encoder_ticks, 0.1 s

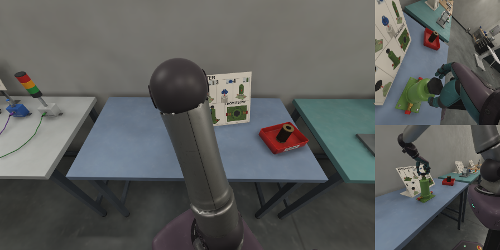R joints -6 29 -22 88 -23 81 120, 476 -178 223, 0 1 -100, -61 -79 -1, 61, tips 15 9 124, 24 85 125, 6 85 125, -10 41 65, -21 40 59. Torso joints 716. Base. Camera 13 117 742, 60 -32 -73, -47 -88 0
1981,2378,1802,3047,1784,2974,3408,61,15,9,124,24,85,125,6,85,125,-10,41,65,-21,40,59,716,0,0,2048

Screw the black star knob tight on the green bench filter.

1973,2260,1832,3209,1641,2732,3191,61,15,9,124,24,84,125,6,84,125,-10,40,66,-22,39,59,716,0,0,2048
